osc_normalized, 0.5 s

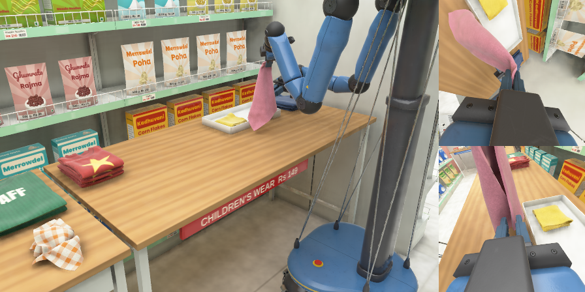R 505 -14 973, 11 93 -35, 99 -10 3, 19. L 479 57 1139, 49 -51 -71, 57 -43 70, 7. Base. Camera -518 1423 1454, 64 -66 -40, -72 -69 -1

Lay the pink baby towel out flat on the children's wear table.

[0.016, 0.133, -0.051, 0.000, 0.000, 0.000, 0.81, 0.000, 0.000, 0.000, 0.000, 0.000, 0.000, 0.85, 0.000, 0.000, 0.000]
